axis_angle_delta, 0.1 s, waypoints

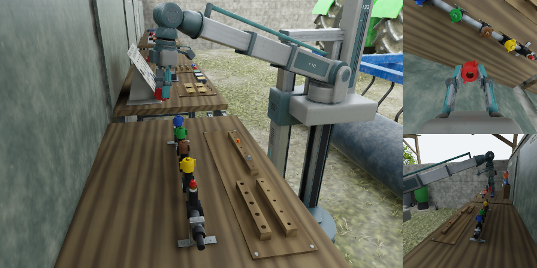R 345 -763 315, 5 -14 -99, 89 45 -2, 33. Camera 1237 -783 568, -90 15 -41, 16 99 -1

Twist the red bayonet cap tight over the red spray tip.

position: 11.5 1.9 3.0; rotation: -0.05 0.20 0.98 34.8; gripper: 2.3
